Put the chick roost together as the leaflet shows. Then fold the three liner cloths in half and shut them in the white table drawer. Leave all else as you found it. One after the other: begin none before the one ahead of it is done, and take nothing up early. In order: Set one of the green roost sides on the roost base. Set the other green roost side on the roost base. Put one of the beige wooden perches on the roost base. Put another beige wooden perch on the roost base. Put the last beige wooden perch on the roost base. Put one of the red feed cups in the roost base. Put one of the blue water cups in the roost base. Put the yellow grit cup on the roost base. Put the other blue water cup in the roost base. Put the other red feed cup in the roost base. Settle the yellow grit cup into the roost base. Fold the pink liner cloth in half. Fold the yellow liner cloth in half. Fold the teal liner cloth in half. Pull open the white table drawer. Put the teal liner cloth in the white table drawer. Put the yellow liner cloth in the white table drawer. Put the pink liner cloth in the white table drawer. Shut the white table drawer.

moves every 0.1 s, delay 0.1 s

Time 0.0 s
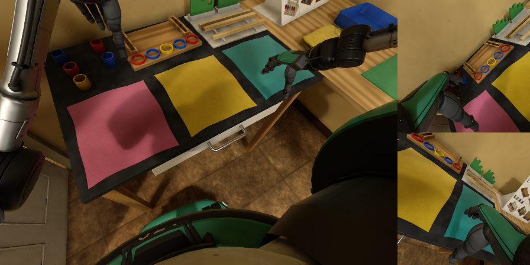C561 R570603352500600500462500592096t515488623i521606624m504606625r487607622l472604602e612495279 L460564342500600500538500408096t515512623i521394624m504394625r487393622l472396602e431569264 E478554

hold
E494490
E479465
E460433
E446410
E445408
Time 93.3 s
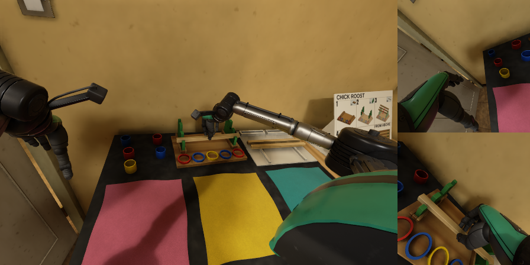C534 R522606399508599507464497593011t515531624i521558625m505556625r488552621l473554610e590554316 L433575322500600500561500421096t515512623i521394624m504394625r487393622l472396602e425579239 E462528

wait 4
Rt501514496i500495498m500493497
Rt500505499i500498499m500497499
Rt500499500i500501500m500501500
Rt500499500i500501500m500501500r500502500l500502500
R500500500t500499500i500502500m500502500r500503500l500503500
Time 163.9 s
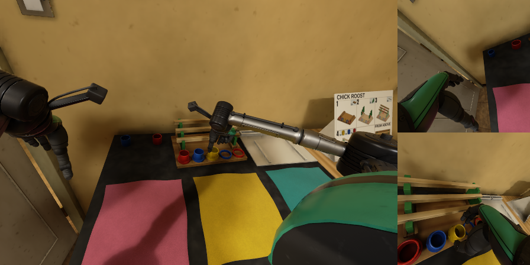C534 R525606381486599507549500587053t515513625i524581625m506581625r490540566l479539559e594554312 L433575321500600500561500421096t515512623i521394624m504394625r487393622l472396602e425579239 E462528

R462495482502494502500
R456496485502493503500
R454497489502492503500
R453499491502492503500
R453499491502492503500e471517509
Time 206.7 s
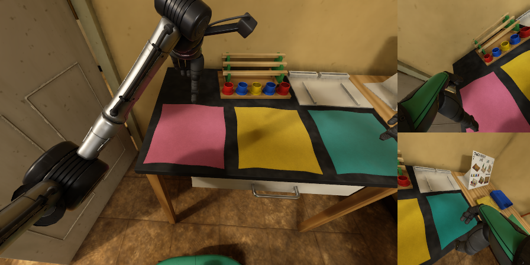C550 R614575314491599511582501558048t515515625i524578625m506579625r490540566l479539559e626508215 L499569347500600500506500400096t515512623i521394624m504394625r487393622l472396602e446573283 E497542

hold
Rt500498500i499503501
Rt500491501i499510502m499506501r500499509l500499503
Rt500481500i498520500m499516501r499507535l501498520
Rt500479499i498521498m498522500r497538553l498517543
Rt500482497i498513498m498521499r498563543l493553542
Rt500490498i499508498r499551520l490563521
Rl495542501
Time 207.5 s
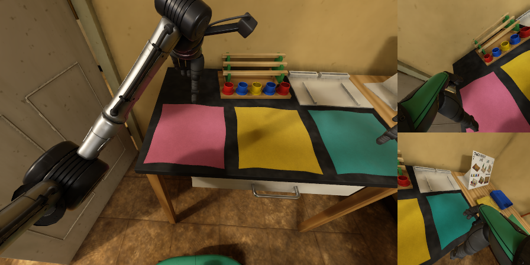C550 R614575314491599511582501558094t515492624i522602625m505601626r488574621l477557604e626508215 L499569347500600500506500400096t515512623i521394624m504394625r487393622l472396602e446573283 E497542

Rr500513498l500518494
Rt500506502i500496501m500499500r500504498l501495502 Lt500499500i500501500m500502500r500502500l500501501
R494501504500498500500t500511501i500489501m500493500r500495499l501489504 L498502502500501500500t500493501i500507501m500507500r500507500l500505503
R486504509500495499500t500511501i500485501m500488500r500489500l500496502 L495506504t500488501i500512501m500512500r500512500l500508504e491499500
R475508517499490499500t500511500i500488500m500489500r500488500l501497501 L492512508500502500500t500485501i500514501m500512500r500512500l500508504e483498500
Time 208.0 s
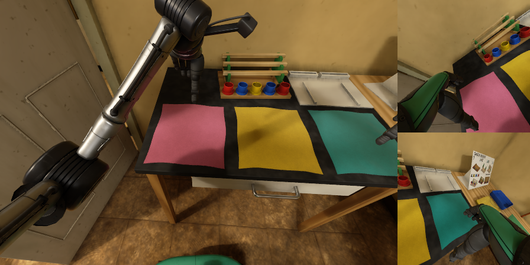C550 R613575315491599511581500559094t515493625i521600625m504604626r488601622l472593607e626508216 L499569347500600500505500400096t515510624i521397625m504396625r488396622l472397603e446573283 E497542

R466510523499487498500t500511500i500489500m500489500r500489500l500493501 L490515511500503500500t500487500i500512500m500512500r500512500l501508504e478497500
R462512526499486498500t500511500i500488500m500488500r500489500l500491501 L489517512500504500500t500488500i500511500m500512500r500512500l501508503e477497499
R461513526500485498500t500511500i500489500m500488500r500488500l500493501 L488517512500504500500t500487500i500511500m500512500r500512500l501511502e477497499
R461513526500485499500t500509500i500495500m500488500r500495500l500494500 L488517511500504500500t500494500i500505500m500511500r500510500l500511500e481499497
R461513526500485498500t500503500i500497500m500495500r500496500 L488517511500504499500t500497500i500505500m500505500r500505500
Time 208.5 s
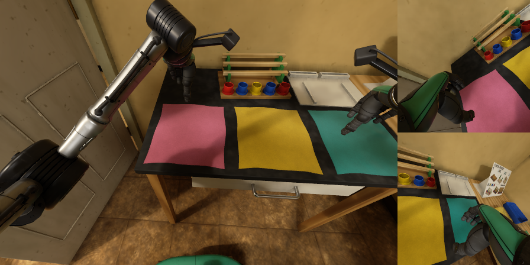C550 R597581325492599508566499575056t515511625i521579626m504584626r488582622l472584609e631523231 L495577352500600500500500400056t515489624i521418626m504417625r488416622l473413610e436572283 E497542

R461512527500485498500t500503500m500496500 L489517511500505499500t500498500i500504500m500503500r500503500l499502500
R462512527500485498500t500501500i500497500m500499500 L489518512500504500500t500496500l499501500
R462512527499485498500t500500499i500499500m500498500 L488517512500504500500t500501500l500501500
R462513526499485498500t500501500i500501500 L488517512501504500500t500497500i500502500m500501500
R461512526500486498500i500501500e479529532 L488518511501504500500t500499500i500500499
